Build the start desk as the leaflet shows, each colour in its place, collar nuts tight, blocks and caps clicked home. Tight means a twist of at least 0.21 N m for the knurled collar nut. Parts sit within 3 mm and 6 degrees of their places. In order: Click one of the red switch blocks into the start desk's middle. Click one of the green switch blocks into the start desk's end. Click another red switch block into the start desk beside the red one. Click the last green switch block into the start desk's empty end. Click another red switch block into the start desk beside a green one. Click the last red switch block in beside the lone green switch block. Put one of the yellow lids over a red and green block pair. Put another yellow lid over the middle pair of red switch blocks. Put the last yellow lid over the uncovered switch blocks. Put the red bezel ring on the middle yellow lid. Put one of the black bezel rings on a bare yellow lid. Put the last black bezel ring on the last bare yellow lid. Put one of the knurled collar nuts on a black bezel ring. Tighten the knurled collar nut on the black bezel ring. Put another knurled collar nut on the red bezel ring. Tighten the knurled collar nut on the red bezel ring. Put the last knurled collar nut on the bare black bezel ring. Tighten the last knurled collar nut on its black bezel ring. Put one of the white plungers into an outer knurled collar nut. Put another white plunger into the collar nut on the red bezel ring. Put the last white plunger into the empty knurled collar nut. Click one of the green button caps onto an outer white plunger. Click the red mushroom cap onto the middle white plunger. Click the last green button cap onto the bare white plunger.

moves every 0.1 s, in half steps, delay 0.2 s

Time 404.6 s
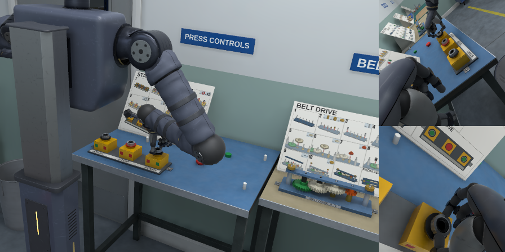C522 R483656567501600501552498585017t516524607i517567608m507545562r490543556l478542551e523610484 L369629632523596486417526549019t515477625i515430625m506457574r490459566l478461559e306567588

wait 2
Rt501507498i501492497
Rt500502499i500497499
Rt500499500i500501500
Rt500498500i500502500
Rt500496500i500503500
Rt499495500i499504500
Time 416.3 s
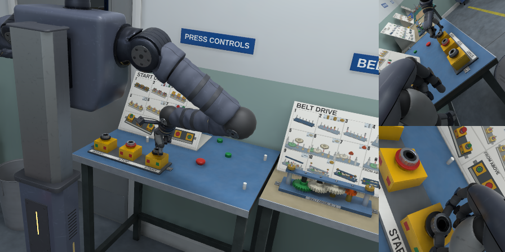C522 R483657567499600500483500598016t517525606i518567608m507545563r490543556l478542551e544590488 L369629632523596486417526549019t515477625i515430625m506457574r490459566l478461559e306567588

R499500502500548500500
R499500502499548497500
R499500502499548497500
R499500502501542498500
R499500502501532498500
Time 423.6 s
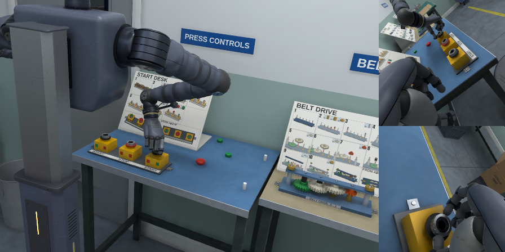C522 R482656567500600500533500405020t517522606i517570608m507544574r490540566l479539559e532577555 L369629632523596486417526549019t515477625i515430625m506457574r490459566l478461559e306567588

Rt500502499i500498499
Rt501506499i501496498m500500497r500500497l501500497
Rt501507499i501495498
Rt500503500i500497499m500500497r500500497
Rt500503499i500496498m500500497r500500497l500500497
Rt500503499i501495499m500500497
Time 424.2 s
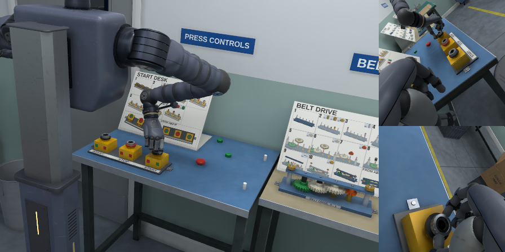C522 R482656567500600500533500405017t517523606i517567607m507544571r490540563l479539557e532577555 L369629632523596486417526549019t515477625i515430625m506457574r490459566l478461559e306567588

Rm500500497r500500497
Ri501495498m500500497r500500497l500501498
Ri501494498m500500497
R500500500500506500500t501503499m500500497r500501498l500501498
R500500500500514500500m500500497
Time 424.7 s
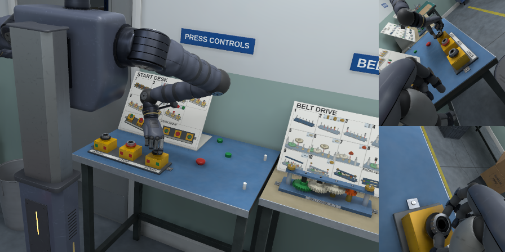C522 R482656567500600500533500405016t517524607i517567608m507544567r490540559l479539554e532577555 L369629632523596486417526549019t515477625i515430625m506457574r490459566l478461559e306567588

R500500500500526500500t500504498m500501498l500501499
R500500500500540500500r499501499l500501499
R500502500500546500500i501493497l500501499e517500480
R500502500500548500500r500501499l500501499
R500502500500548500500t501505498i501492497r500502499
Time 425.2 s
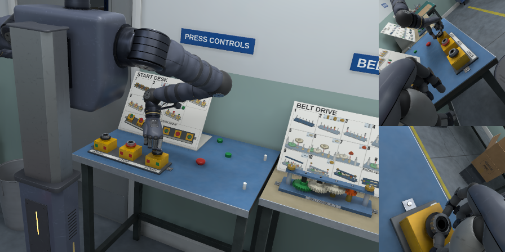C522 R481656567500600500514500401016t516525607i517567608m507545563r490541557l478541552e534578552 L369629632523596486417526549019t515477625i515430625m506457574r490459566l478461559e306567588

R500502500499548502500t501506498i501491497
R500500500499548502500t501507497i502491496
R500500500500548500500
R500502500500548500500
R500502500500546500500
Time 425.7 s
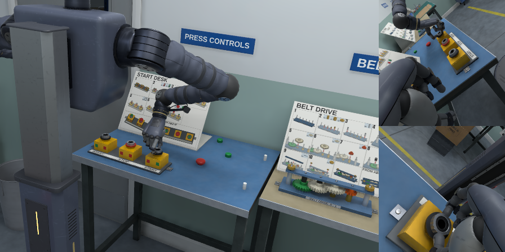C522 R481656567500600499468499405016t517525607i517567608m507545563r490543556l478542551e539579545 L369629632523596486417526549019t515477625i515430625m506457574r490459566l478461559e306567588

R500500500500546500500
R500500500502548501500e521494464
R500500500502548501500
R500500500500548500500
R500500500499548502500
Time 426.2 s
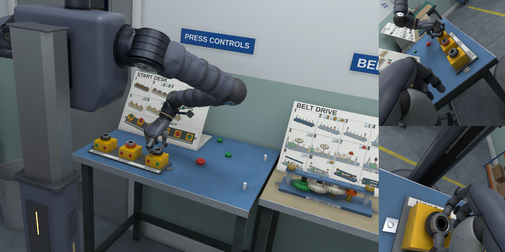C522 R482657568500600500430500429016t517525606i518567608m507545563r490543556l478542551e545579535 L369629632523596486417526549019t515477625i515430625m506457574r490459566l478461559e306567588

R501500498501546503500
R499502497502546501500
R499502497500548500500
R499500497500548500500
R498500499500546500500e512488465
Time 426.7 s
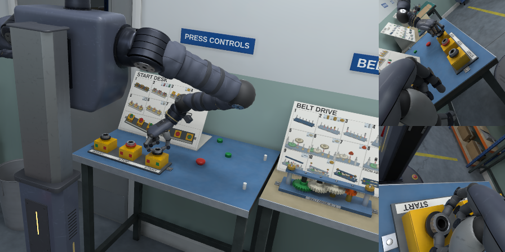C522 R482657568500600500406500467016t517525606i518567608m507545563r490543556l478542551e549578524 L370629632523596486417526549019t515477625i515430625m506457574r490459566l478461559e306567588

R498500499500546500500
R498500499502548501500
R498500499502548501500
R498500499500548500500
R498500499500548500500
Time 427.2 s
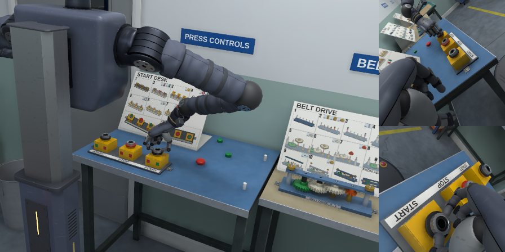C522 R483657568500600500401500512016t517525606i518567608m507545563r490543556l478542551e552575514 L370629632523596486417526549019t515477625i515430625m506457574r490459566l478461559e306567588

R498500499502546501500
R498500499502546501500
R498500499500548500500
R498500499500548500500
R498500499501548498500
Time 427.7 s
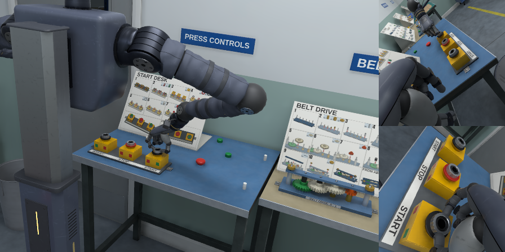C522 R483657568499600500416500554016t517525606i518567608m507545563r490543556l478542551e553575504 L370629632523596486417526549019t515477625i515430625m506457574r490459566l478461559e306567588

R497500501501548498500
R497502501503548499500
R497502501503548499500
R497500501500548500500
R497502501500548500500
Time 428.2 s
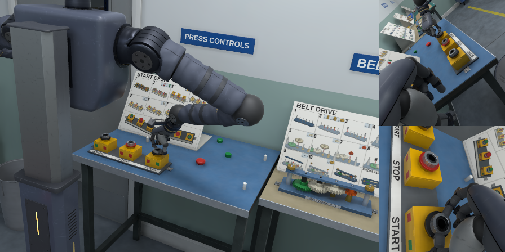C522 R483657568500600500449500586016t516525606i518567608m507545563r490543556l478542551e550581495 L370629632523596486417526549019t515477625i515430625m506457574r490459566l478461559e306567588

R496502503501548498500e474538486
R496502503501548498500
R496500503501548498500
R496500503501548498500
R496500503501548498500
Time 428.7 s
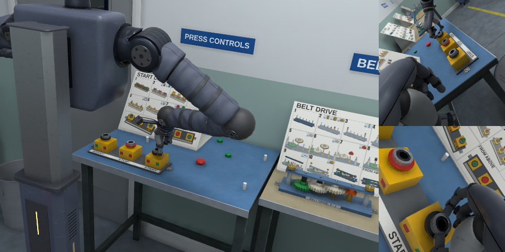C522 R483657567499600500491500600016t516525606i518567608m507545563r490543556l478542551e543590489 L370629632523596486417526549019t515477625i515430625m506457574r490459566l478461559e306567588

R496500503501548498500
R496500503500548500500i501491497
R498500504500544500500e458544507
R498500504501534498500
R498500504499520497500
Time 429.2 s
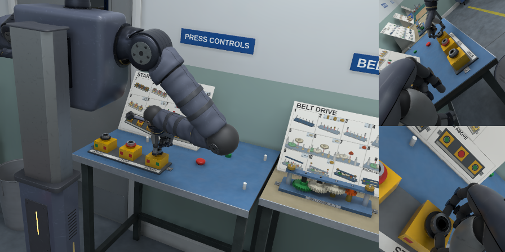C522 R483657567499600500536500593016t516525607i518567608m507545563r490543556l478542551e532603487 L370629632523596486417526549019t515477625i515430625m506457574r490459566l478461559e306567588

hold
hold
R500500504501502498500t502505498i501493498
Rt500502499i500498499
Rt500499500i500501500
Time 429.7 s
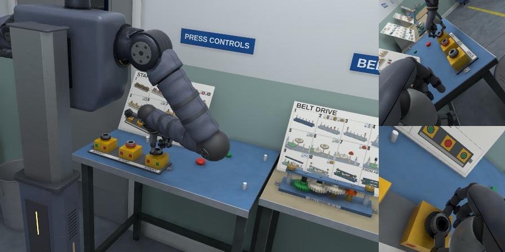C522 R483657567500600500551500586016t516525607i517567608m507545563r490543556l478542551e528607487 L369629632523596486417526549019t515477625i515430625m506457574r490459566l478461559e306567588

Rt500498500i500502500
Rt500496500i500503500
Rt500495500i500504500
Rt499491501i499509499m500499505r500498504l500498504
Rt500493501m500499506r500499503l500499503
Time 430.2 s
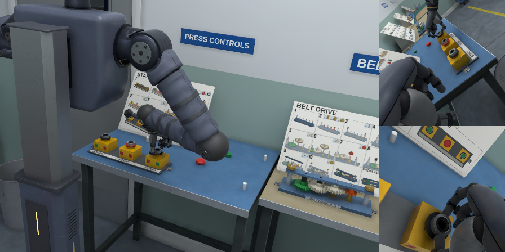C522 R483657567500600501552499586020t515522607i517569608m507545563r490543556l478542551e527607487 L369629632523596486417526549019t515477625i515430625m506457574r490459566l478461559e306567588

Rt500498500m500500506r500498506l501498506
Rm500500506r500500504l501500503
R500500500500498500500t501501499m500500505r500500504l500500503
R500500500500492500500r500500502l500500502
R500500500500484500500r500500502
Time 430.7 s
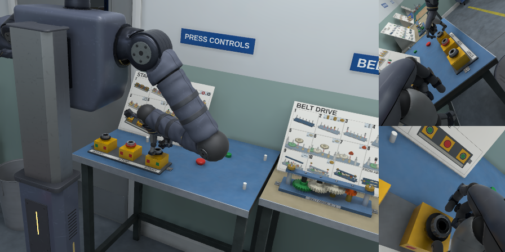C522 R483657567500600501552499586031t515515607i516578607m507544571r490541562l479540556e527608488 L369629632523596486417526549019t515477625i515430625m506457574r490459566l478461559e306567588

R500500500500474500500l500500501
R500500500500462500500r500500502l500500501
R500500500499452502500r500499501
R500498500499446502500r500499501l501499501
R501498503500442500500
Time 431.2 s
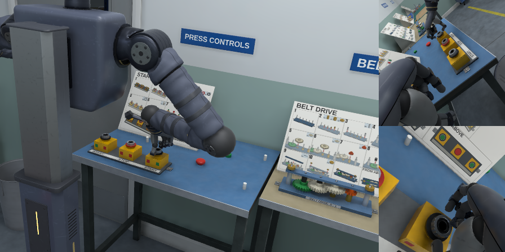C522 R483657567501600501533499594030t516516607i516578607m507544574r490541565l478540559e533603487 L369629632523596486417526549019t515477625i515430625m506457574r490459566l478461559e306567588

R499500502500442500500
R499500502499442502500e542446520
R500500500501442503500
R500500500502442501500
R500500500500442500500
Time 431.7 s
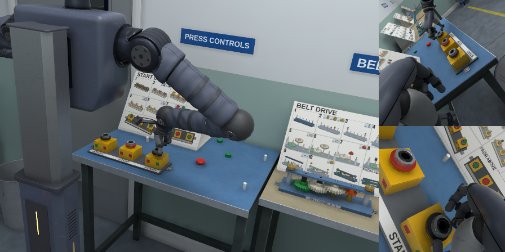C522 R483657568501600500480500598030t516516607i516578607m507544574r490540566l479539560e545589490 L369629632523596486417526549019t515477625i515430625m506457574r490459566l478461559e306567588

R499500502499442502500
R499500502499442502500
R499500502500442500500
R497500501500440500500
R497500501499440502500
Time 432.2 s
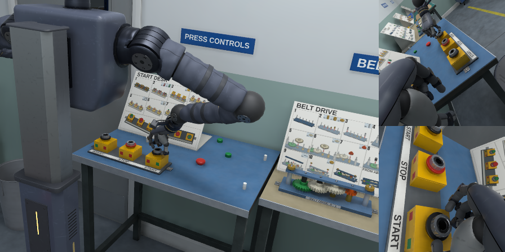C522 R483657568500600501431499573030t516516607i516578607m507544574r490540566l479539560e552578499 L369629632523596486417526549019t515477625i515430625m506457574r490459566l478461559e306567588

R497500501499442502500
R498500499498442499500
R496500498498440499500
R496500498499440502500
R496500498499442502500
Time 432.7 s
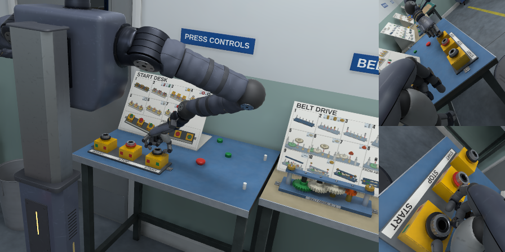C522 R482657568500600500403500525030t516516607i516578607m507544574r490540566l479539560e553573512 L369629632523596486417526549019t515477625i515430625m506457574r490459566l478461559e306567588

R498498499500442500500
R498498499500442500500
R498500499500442500500
R500500500501442498500e483502554
R499500497498442499500
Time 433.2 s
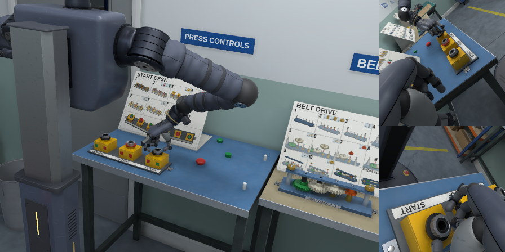C522 R482657568499600500405499470030t516516607i516578607m507544574r490540566l479539560e550576524 L369629632523596486417526549019t515477625i515430625m506457574r490459566l478461559e306567588

R499500497498442499500
R499500497500442500500
R499500497500442500500
R501500498501444498500
R501500498501444498500e474494545
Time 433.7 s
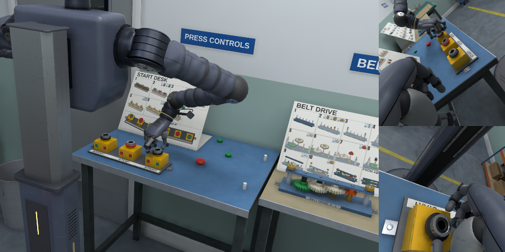C522 R481657567499600500435499424030t516516607i516578607m507544574r490540566l479539560e544577537 L369629632523596486417526549019t515477625i515430625m506457574r490459566l478461559e306567588

R501500498498442499500
R500500500498442499500
R500500500500442500500
R500500500500444500500
R501500498501450498500
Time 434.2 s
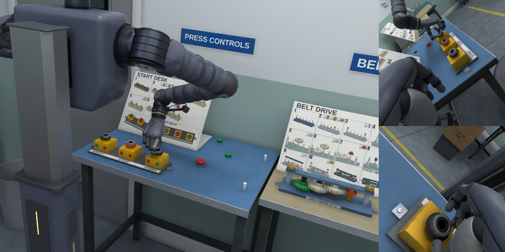C522 R482657567500600499485499401030t516516607i516578607m507544574r490540566l479539560e537577549 L369629632523596486417526549019t515477625i515430625m506457574r490459566l478461559e306567588

R501500498501458498500e484492526
R501500498500470500500
R501498498500480500500
R501498498500490500500
R500500500
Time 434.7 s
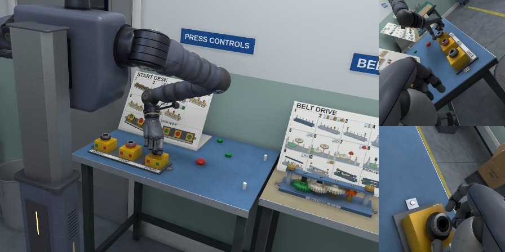C522 R482657567500600500528500404030t516516607i516578607m507544574r490540566l479539560e532576556 L369629632523596486417526549019t515477625i515430625m506457574r490459566l478461559e306567588

hold
hold
Rt500503500i500496501
Rt500505500i500495501
Ri500495500
Rt501504500i501495500
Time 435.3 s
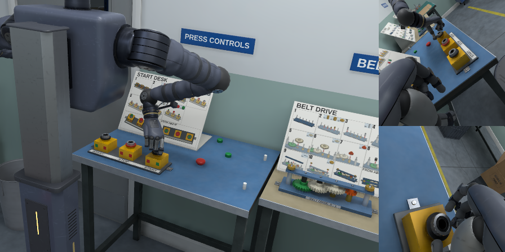C522 R482657567500600500533500406029t516516607i516577607m507544574r490540566l479539560e532575556 L369629632523596486417526549019t515477625i515430625m506457574r490459566l478461559e306567588

Ri501495500
Ri501495500
Rt500502500i500495500
Rt500503500i500495500
Rt500504500i500501500
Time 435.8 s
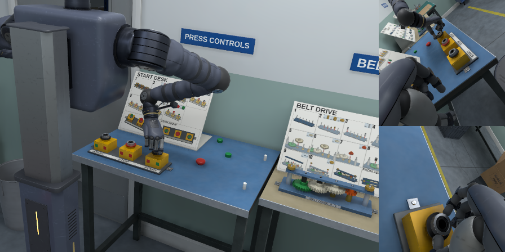C522 R482657567500600500533500405019t517522607i517569608m507544574r490540566l479539560e532575556 L369629632523596486417526549019t515477625i515430625m506457574r490459566l478461559e306567588

Rt500501499i500498499
Rt500504498i501494498m500500498r500500498l500501498
Rt501507497i502490496m500500497r500500497l500500497
Rm500500497r500500497
Rt501509497i502490496m500500497r500500497l501500497
Rm500500497r500500497
Rm500500497r500500497l501501498
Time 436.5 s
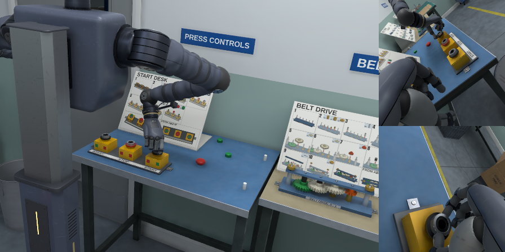C522 R482657567500600500533500405016t517525606i518567608m507544571r490540563l479539557e532576556 L369629632523596486417526549019t515477625i515430625m506457574r490459566l478461559e306567588

Rm500500497r500500497l500500498
R500500500500502500500
R500500500500510500500m500500497r500501497l500500498
R500500500500520500500
R500500500500534500500
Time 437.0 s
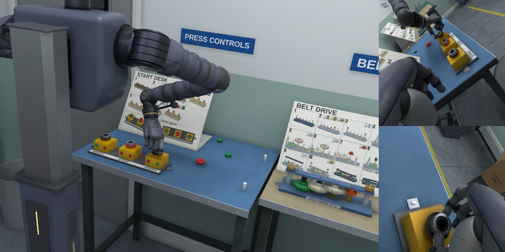C522 R482657567500600500531500405016t517525607i518567608m507544566r490540559l479539553e532576556 L369629632523596486417526549019t515477625i515430625m506457574r490459566l478461559e306567588

R500500500500544500500m500501498r499501499l500501499
R500502500500546500500
R500502500500546500500
R500502500500548500500t501508497r500501499l500501499e521498473
R500502500500548500500
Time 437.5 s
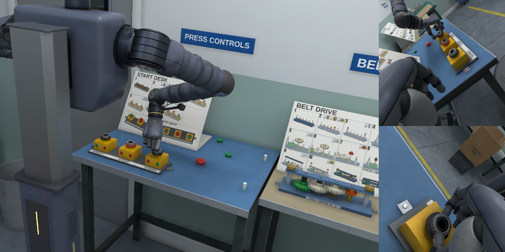C522 R482657567500600500496500400016t517525607i518567608m507545563r490542557l479541551e535577551 L369629632523596486417526549019t515477625i515430625m506457574r490459566l478461559e306567588

R500502500500548500500
R500502500500548500500
R500500500500548500500
R500500500502548501500
R500500500502546501500
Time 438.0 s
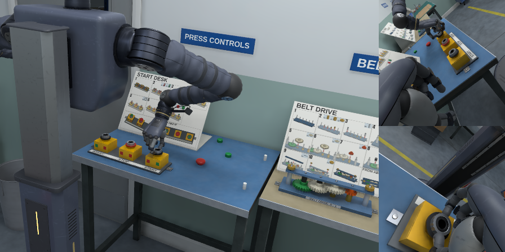C522 R482657568500600499452500412016t517525607i518567608m507545563r490542556l478542551e541577543 L369629632523596486417526549019t515477625i515430625m506457574r490459566l478461559e306567588

R500500500499546502500
R500502500499548502500e519494465
R500502500500548500500
R500500500500548500500
R500500500502548501500
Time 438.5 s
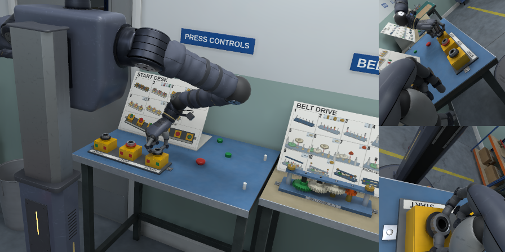C522 R482657568500600499418499443016t517525607i518567608m507545563r490542556l478542551e546577533 L370629632523596486417526549019t515477625i515430625m506457574r490459566l478461559e306567588

R500502500502546501500
R500502500500546500500
R500502500500548500500
R500502500500548500500
R500500500500546500500
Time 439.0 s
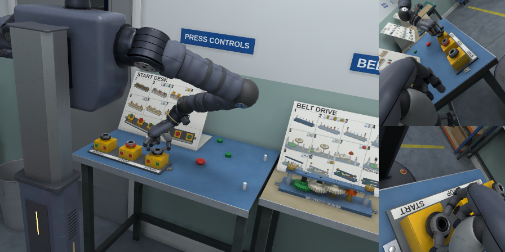C522 R482657568499600500401499485016t517525607i518567608m507545563r490542556l478542551e551576522 L369629632523596486417526549019t515477625i515430625m506457574r490459566l478461559e306567588

R500500500500546500500e509488471
R499500502501548498500
R499500502501548498500
R500500500502548501500
R500500500502548501500
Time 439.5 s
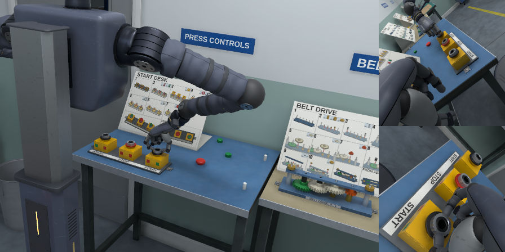C522 R483657568500600500405500530016t517525607i518567608m507545563r490542556l478542551e553573512 L370629632523596486417526549019t515477625i515430625m506457574r490459566l478461559e306567588

R497500501500546500500
R498500499500546500500
R498500499500548500500
R497500501501548498500
R497500501501548498500
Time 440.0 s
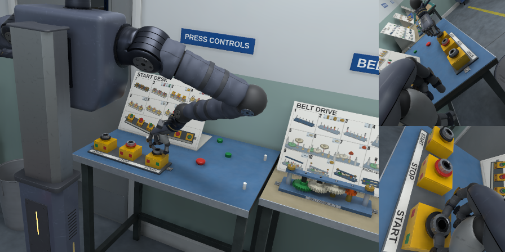C522 R483657568499600500427499568016t516525607i518567608m507545563r490542556l478542551e553575503 L370629632523596486417526549019t515477625i515430625m506457574r490459566l478461559e306567588

R497500501500548500500
R497500501500548500500
R499500502501548498500
R500500500501550498500
R500500500501550498500
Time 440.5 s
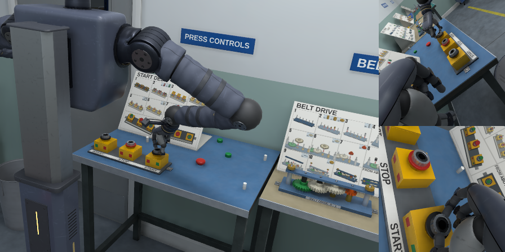C522 R483657568499600500464500593016t516525607i518567608m507545563r490542556l478542551e549583493 L370629632523596486417526549019t515477625i515430625m506457574r490459566l478461559e306567588

R500500500501548498500e472540494
R499502502498548499500t503509497r500501500
R499502502498548499500
R499502502501548498500
R497502501501548498500
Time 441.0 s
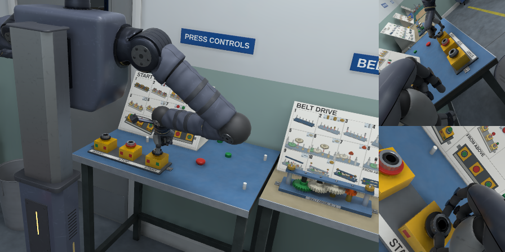C522 R483657567499600500510500600016t517525607i518567608m507545563r490543556l478542551e542593489 L370629632523596486417526549019t515477625i515430625m506457574r490459566l478461559e306567588

R497502501498546499500
R497502501498538499500
R497500501498528499500
R497500501498516499500
hold
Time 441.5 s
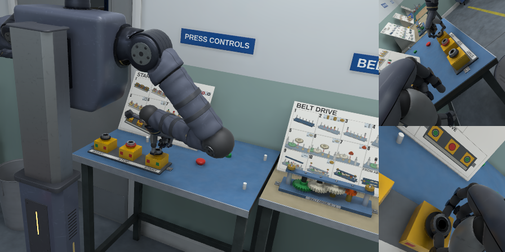C522 R483657567500600501548499588016t517525607i518567608m507545563r490543556l478542551e531605488 L370629632523596486417526549019t515477625i515430625m506457574r490459566l478461559e306567588

hold
Rt502507497i501493497
Rt500502499i500497499
Rt500499500i500501500
Rt500497500i500502500
Rt500496500i500503500
Rt500495500i500504500
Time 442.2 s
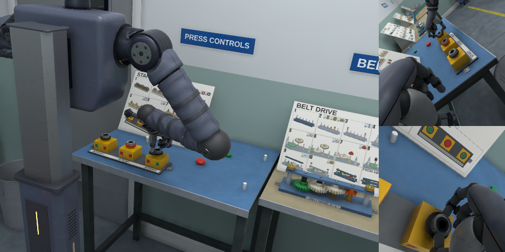C522 R483657567500600501552500586018t516524607i517568608m507545563r490543556l478542551e529607488 L369629632523596486417526549019t515477625i515430625m506457574r490459566l478461559e306567588

Rt499493500i499509499m500499505r500498503l500499503
Rt499495500m500498507r500498506
Rm500498507r500499504l501498506
Ri499501500m500500506r500500502l500499503
R502500501500498500500m500500504r500500502
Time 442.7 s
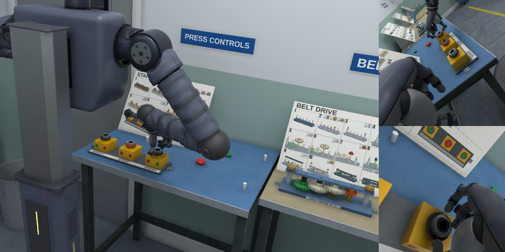C522 R483657567500600500551500586030t516516607i517577607m507543568r490541560l478540553e528607489 L369629632523596486417526549019t515477625i515430625m506457574r490459566l478461559e306567588

R502500501500492500500m500501503l500500502
R500500500500484500500t500501500r500500502e519484503
R500500500500474500500r500500502
R500500500500464500500r500500502l501500502
R500500500500452500500r500500502
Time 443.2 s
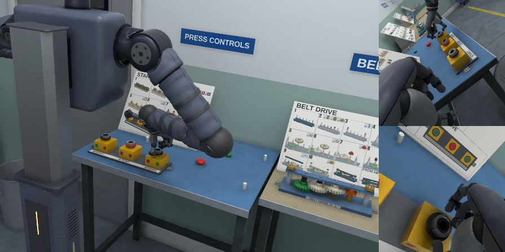C522 R483657567500600500544500590030t516516607i516578607m507544574r490541563l478539558e531605489 L369629632523596486417526549019t515477625i515430625m506457574r490459566l478461559e306567588

R499498502500444500500
R499500502500442500500r500499501
R502500501501442503500e544444512
R502500501501442503500
R499500502500442500500
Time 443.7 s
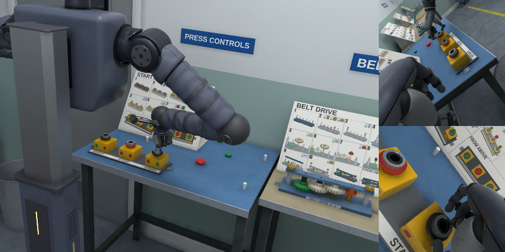C522 R483657567501600500496500600030t516516607i516578607m507544574r490540566l479539559e541594489 L369629632523596486417526549019t515477625i515430625m506457574r490459566l478461559e306567588

R497498501500442500500
R499498502499442502500
R500500500499442502500
R500502500500442500500
R500502500500442500500e518462552
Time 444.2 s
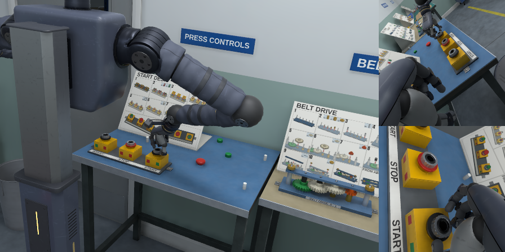C522 R483657568500600500444500583030t516516607i516578607m507544574r490540566l479539559e550582495 L369629632523596486417526549019t515477625i515430625m506457574r490459566l478461559e306567588

R497500501499442502500
R497500501499442502500
R498500499499440502500
R500500500500440500500
R498498499500442500500
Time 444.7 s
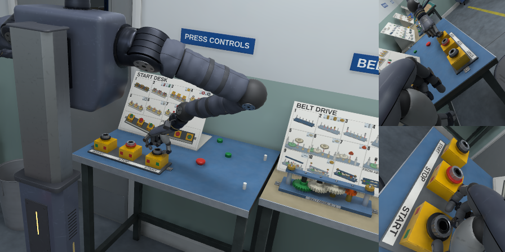C522 R482657568500600500409500541030t516516607i516578607m507544574r490540566l479539559e554573509 L369629632523596486417526549019t515477625i515430625m506457574r490459566l478461559e306567588

R496500498498442499500
R498500499500442500500
R498500499500442500500
R500500500500442500500
R500500500498440499500
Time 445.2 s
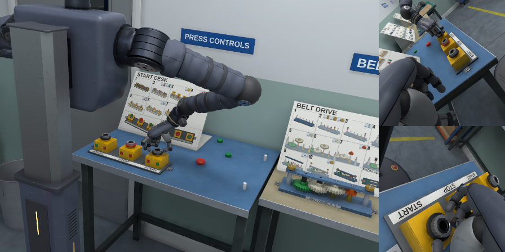C522 R482657568500600501401500487030t516516607i516578607m507544574r490540566l479539559e552573520 L369629632523596486417526549019t515477625i515430625m506457574r490459566l478461559e306567588

R498500499498442499500
R498500499500442500500e479502552
R498500499500442500500
R498498499498442499500
R499500497498442499500
